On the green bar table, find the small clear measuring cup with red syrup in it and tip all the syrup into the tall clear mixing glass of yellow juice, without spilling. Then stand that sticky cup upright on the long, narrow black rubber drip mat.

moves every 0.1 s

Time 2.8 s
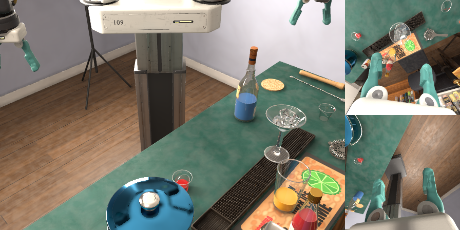C537 R412592416500600500400500499072e400519491 L590586464500600500600500501072e542496514

R500499501 L500499501
L498500501500498500500
L494501500500496500500
L486504498500491500500
L478507495500485500500
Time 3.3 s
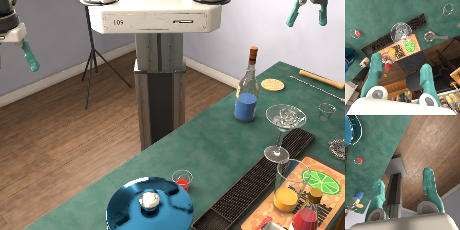C537 R413592416500600500400500499072e400519491 L586587463500600500600500509072e541496514

L470512493499479500500
L463517491499474500500
L460521491498470501500
L460524491498469501500
L461526492497469501500
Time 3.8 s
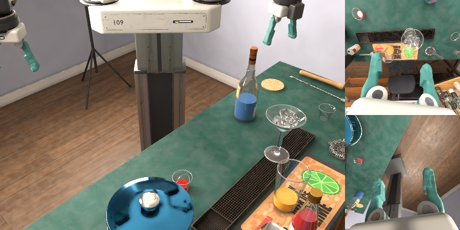C537 R412592416500600500400500499072e400519491 L569597458500600499586501552072e539496513

L462527493497470502500
L463528493496469502500
R500499502 L465530493495469503500
L466531493495470503500
L466532494494470504500
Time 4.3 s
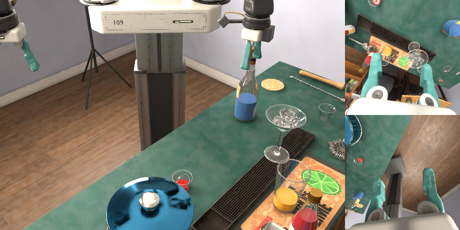C537 R412592416500600500400500499072e400519492 L551611454499600492550507587072e538497506

L467532494494470504500
L468533494493470505500
L469534493493470506500
L471535493492470506500
L472535494492471507500
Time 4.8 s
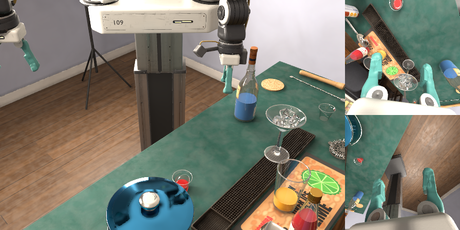C537 R412592416500600500400500499072e400519492 L536628450498598481501519598072e536504491

L473535494491471508500
L474535494491472509500
L476535494490472510500e519537464
L477536494490473511500e522543465
L476536494489473512500e525551466
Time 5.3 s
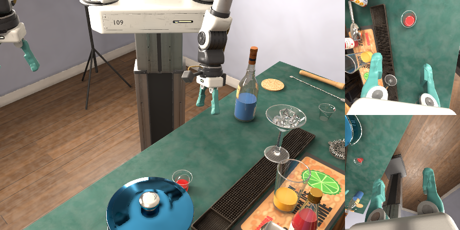C537 R412592416500600500400500499072e400519492 L523646447495594465454529584072e542519474

L478537493489473513500
L479537493488474514500
L481537493488475515500
L482537493488476516500
L484538493487476517500
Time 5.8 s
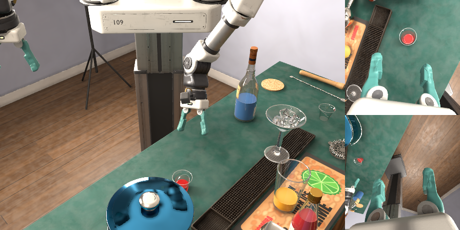C537 R412592416500600500400500499072e400519492 L513664443493584447418525551072e554549463

L486538493487477517500
L488537493487479518500e511568507
L490535492487481518500
L493532493488484517500
L496528494490487515500
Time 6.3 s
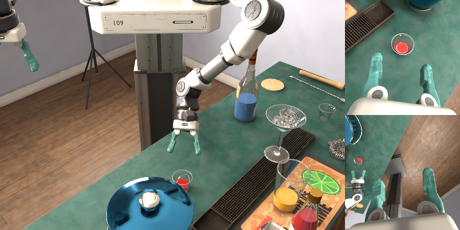C537 R412592416500600500400500499072e400519492 L508681439491570429402506518072e559580466

L499522496493492510500
L501517497496496505500
L502510498
hold
hold
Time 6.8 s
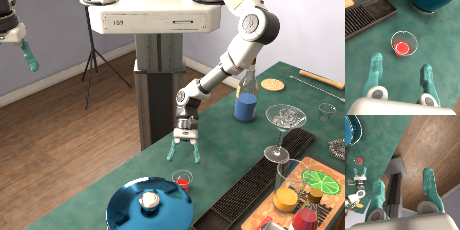C537 R412592416500600500400500499072e400519492 L508687438491566425401500512072e558590470

hold
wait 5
Le492494494
L501499502e485490489
L500500501e482490488
L500504497e489499495
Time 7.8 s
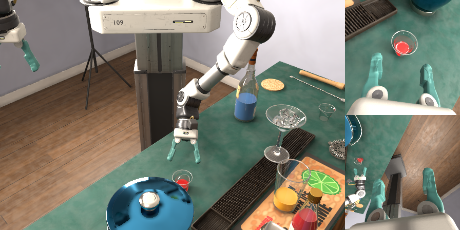C537 R412592416500600500400500499072e400519492 L508687438491566425401500513072e554587467

L500510493e496508502
L499518487e495514505
L498522482e491517505
L497521478e487515503
L497518477500500501500e487512502
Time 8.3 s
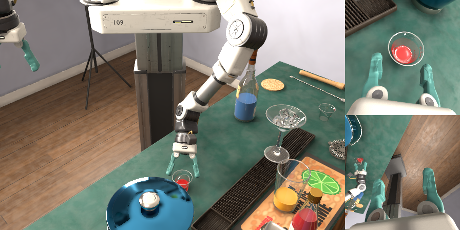C537 R412592416500600500400500499072e400519492 L507696429491566425401500512072e550593468

L498513479e488508501
L498508482e487504499
L499503488e490501498
L499501493
hold
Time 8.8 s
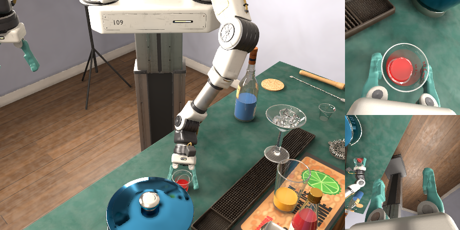C537 R412592416500600500400500499072e400519492 L506700422490566425401500512072e545595468

hold
L501499501500500500460
L501499501500500500460
L501500501500500500460
hold
L500499501500500500460
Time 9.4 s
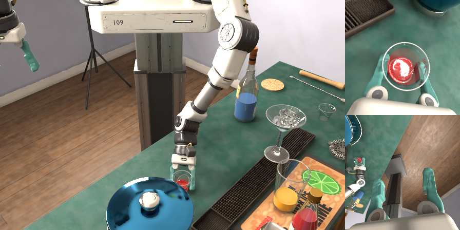C537 R412592416500600500400500499072e400519492 L506700422490566425401500512044e545595468

L500499501500500500490
L500499501500500500490
L501499501500500500490
hold
hold
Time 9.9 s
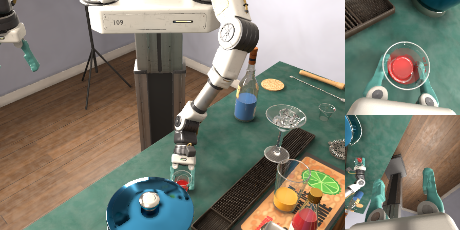C537 R412592416500600500400500499072e400519492 L506700422491566425401500512044e545595468

hold
hold
L501494500
L501488501
L504477500500499500500
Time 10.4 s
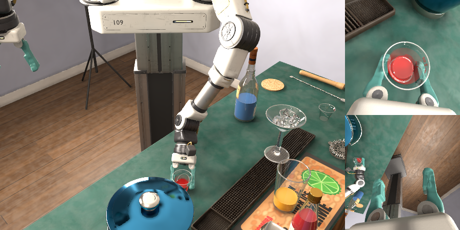C537 R412592416500600500400500499072e400519492 L506698422490566425401500512044e546594467

L508468500499496500500
L517458499499491500500
L525454498499486500500
L534453497500483500500e525462497
L540456497500482500500e524463500
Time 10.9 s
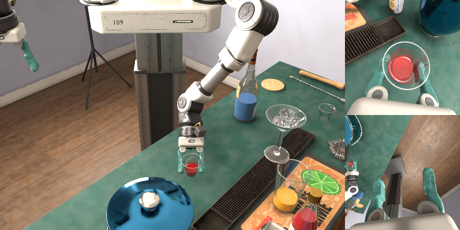C537 R412592416500600500400500499072e400519492 L515679422502566425400499497044e556579465

L545460497500482500500e525464504
L549464497499482499500
L552468496499482499500
L555472496500482499500
L557476496501482497500
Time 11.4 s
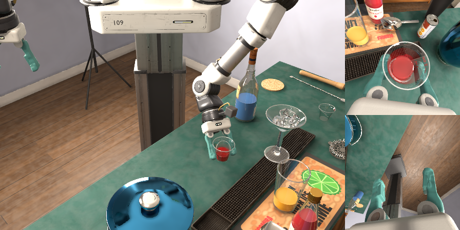C537 R412592416500600500400500499072e400519492 L538663420524566428405500469044e568564469

L558480496502484494500
L558483496503487489500
L557486496505490486500e502482503
L556489496507491484500e495487498
L554492496508492483500e496492498
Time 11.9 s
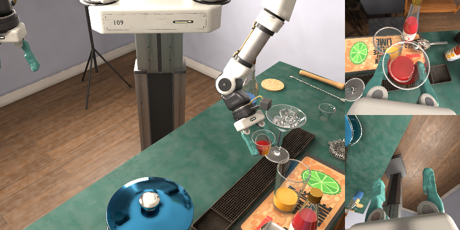C537 R412592416500600500400500499072e400519492 L564656418548563439415518451044e572555472

L555496496509492483500e496499497
L554499497509492485500e497504497
L549503497507491489500
L539504498505491494500
L527504498502493497500
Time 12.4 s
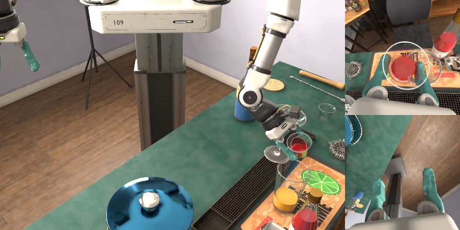C537 R412592416500600500400500499072e400519492 L588656416568558455428541444044e571556471

L517503500501496499500
L508501501500498499500
hold
L500499501
hold
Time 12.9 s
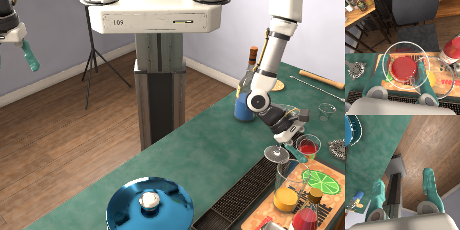C537 R412592416500600500400500499072e400519492 L593657416570558458431542442044e572558471

hold
hold
hold
hold
hold
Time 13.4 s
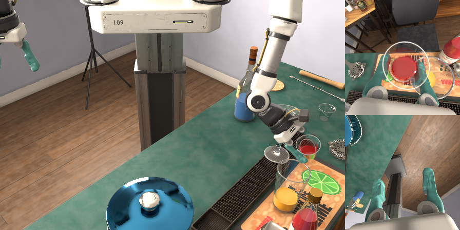C537 R412592416500600500400500499072e400519492 L593657416570558458431542442044e571558471

hold
hold
L501498501502501498500
L502497501504502495500
L503495500507504491500
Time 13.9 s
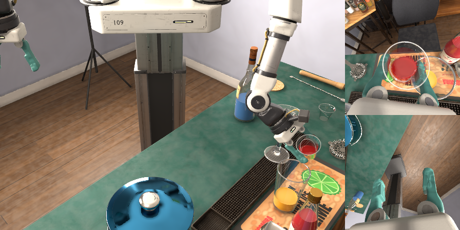C537 R412592416500600500400500499072e400519492 L593657416571557459431546444044e571558471

L503495500509505487500
L502494499510506485500
L502495500510505485500
L501495500509505485500
L501495500509504486500
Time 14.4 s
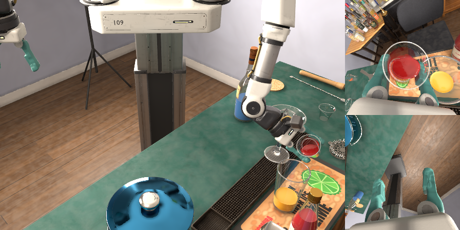C537 R412592416500600500400500499072e400519492 L594655415579546460440568458044e565560467

L501495500508504487500
L501496499507503487500
L500497500507503487500
L500496500507502487500
L500496500507502487500
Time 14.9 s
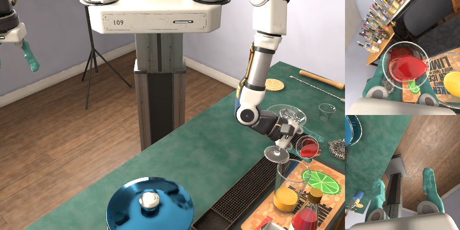C537 R412592416500600500400500499072e400519492 L595653414586533461455584471044e560564464

L499496499506502487500
L499496499506502487500
L498497500506502486500
L498497500507502486500
L497497500507501487500
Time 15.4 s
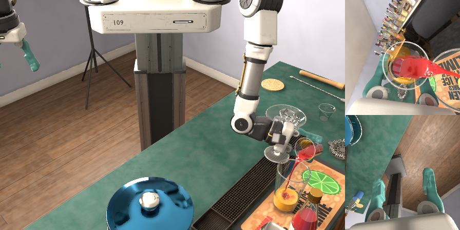C537 R412592416500600500400500499072e400519492 L594652414590519461472594481044e554570462

L498497499506501487500
L498497499506500486500
L497498500506500486500
L496496500507500486500
L495494499507500485500
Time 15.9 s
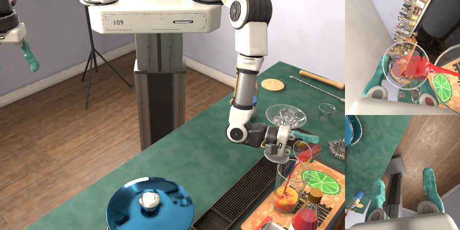C537 R412592416500600500400500499072e400519492 L593651413592501461496600494044e549577462

L495492499508500483500
L495491499509500482500
L494490499509499481500
L493490499508498482500
L493491499508498483500
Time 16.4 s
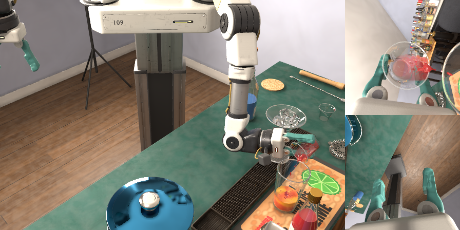C537 R412592416500600500400500499072e400519492 L590647412590480461525596508044e543585463

L495493499506499487500
L497495500504499491500
hold
L499498501501500498500
hold
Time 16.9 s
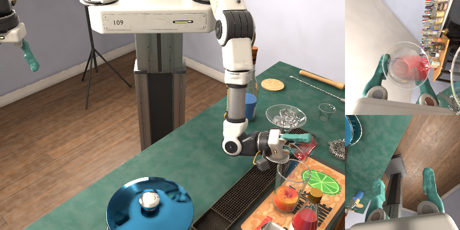C537 R412592416500600500400500499072e400519492 L589645411587470461538591515044e541588464

hold
hold
hold
hold
hold
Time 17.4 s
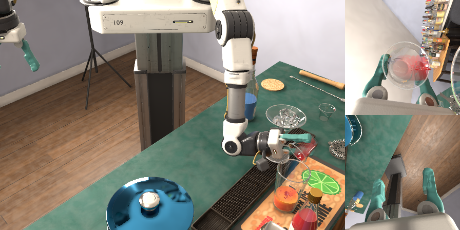C537 R412592416500600500400500499072e400519492 L589645411587470461538591515044e541588464

hold
hold
hold
hold
hold
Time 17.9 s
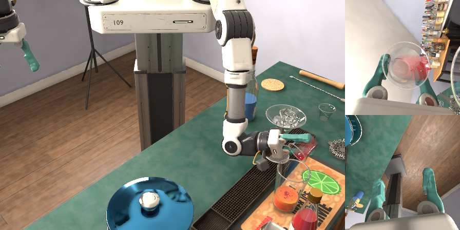C537 R412592416500600500400500499072e400519492 L589645411587470461538591515044e541588464

hold
hold
hold
hold
hold
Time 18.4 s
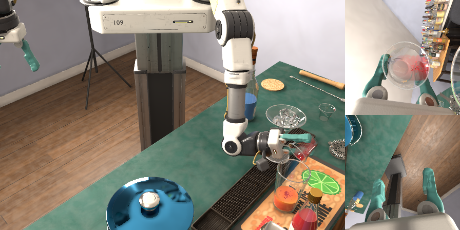C537 R412592416500600500400500499072e400519492 L589645411587470461538591515044e541588464

hold
L502500501499500503500
L503502502497501506500
L505504503494502512500
L507507504491502517500
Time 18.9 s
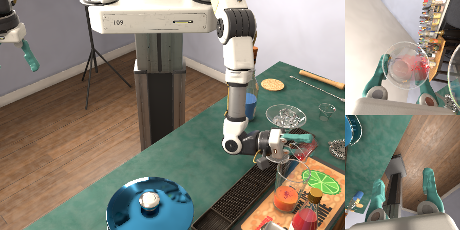C537 R412592416500600500400500499072e400519492 L589646411589475461531594512044e542586463

L509510504489502522500
L509512505487501526500
L509510505487501528500
L508506505487500528500
L503501503487499527500
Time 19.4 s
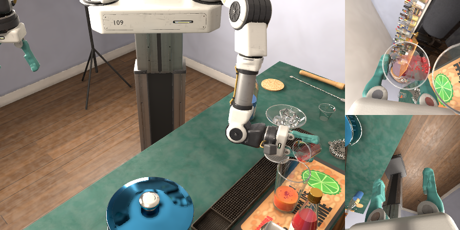C537 R412592416500600500400500499072e400519492 L593651413592505461491599491044e550575462

L496498501486497527500
L479495498484496526500
L463495496483494525500
L451500495483493524500
L449507497483493524500
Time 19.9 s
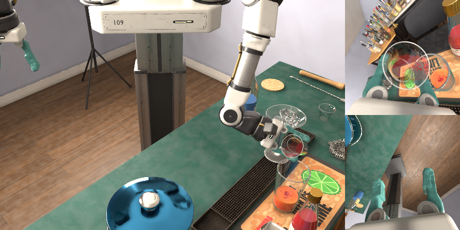C537 R412592416500600500400500499072e400519492 L581650412586533462453581464044e555563462

L451516500483493524500
L454524502483493524500
L459533505483493524500
L465539507482494525500
L473544509482494525500
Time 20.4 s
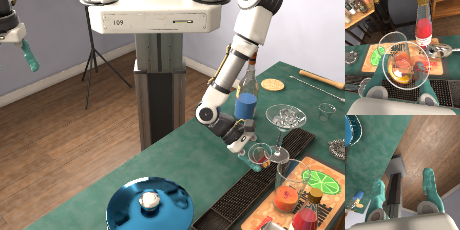C537 R412592416500600500400500499072e400519492 L560663412573554459434543439044e555569462

L480547509482494525500
L487549510483494523500
L493549510485495522500
L497543509490497514500
L500536507495499507500
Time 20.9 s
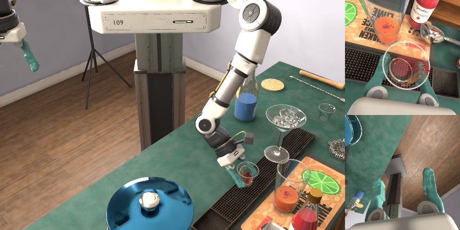C537 R412592416500600500400500499072e400519492 L554685416556565449432501426044e557584467

L500528505
L501522503
L500515503
L501511502
L500506502
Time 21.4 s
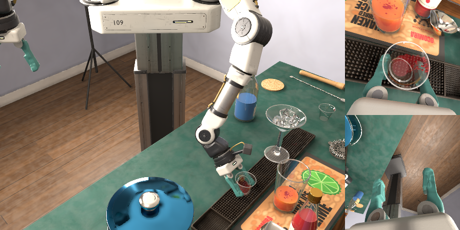C537 R412592416500600500400500499072e400519492 L554695417555565449432499426044e553593469

L500504501
hold
hold
hold
L501500501
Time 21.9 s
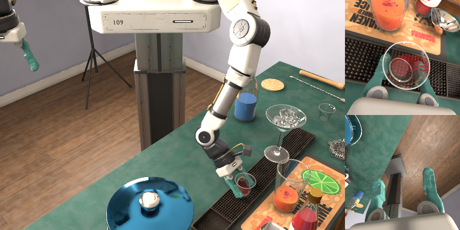C537 R412592416500600500400500499072e400519492 L554696417556565449432500426044e553594470

hold
L500499501
hold
hold
hold
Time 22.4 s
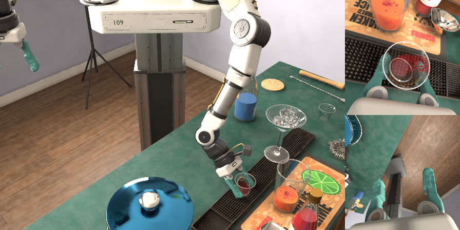C537 R412592416500600500400500499072e400519492 L554696417555565449432500426044e553594469

L501499501500500500528
hold
hold
hold
hold
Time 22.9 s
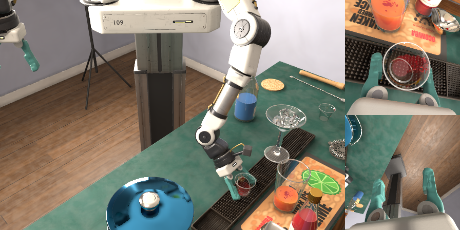C537 R412592416500600500400500499072e400519492 L554696417555565449432500426072e553593469

hold
hold
L498498502
L496497505
L491492509
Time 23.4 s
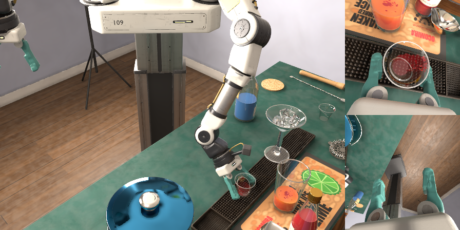C537 R412592416500600500400500499072e400519492 L553696417555565449432500426072e553593469

L487486514
L484476516
L483468517
L484462515
L487458513
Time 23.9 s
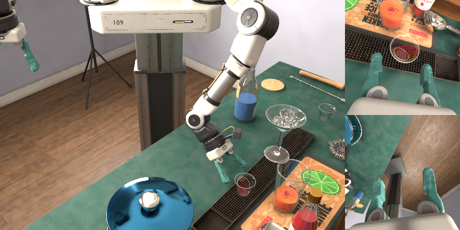C537 R412592416500600500400500499072e400519492 L546684424555566448432499427072e557584467

L490457510
L493458508
L495465506
L498475504
L500486502
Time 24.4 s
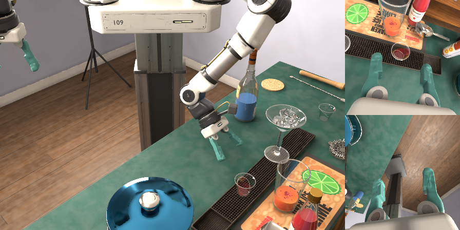C537 R412592416500600500400500499072e400519492 L542667428555566448432499427072e562572466

L500494501
hold
hold
hold
hold
